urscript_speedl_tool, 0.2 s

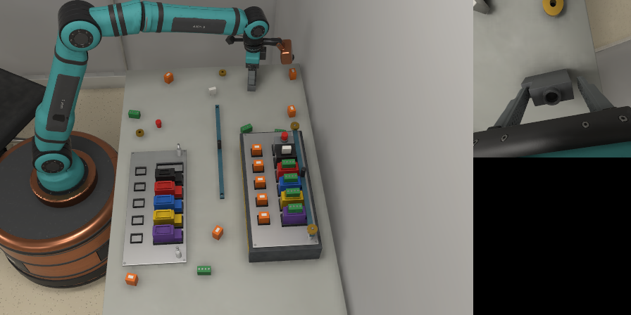R 60 1292 1333, 0 100 0, 8 0 100, 80. Camera 1338, 0 81 59, 100 0 0

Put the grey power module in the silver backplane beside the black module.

speedl(in_tool([0.000, 0.000, 0.000, 0.00, 0.00, -0.01]), a=5)
rq_move(153)
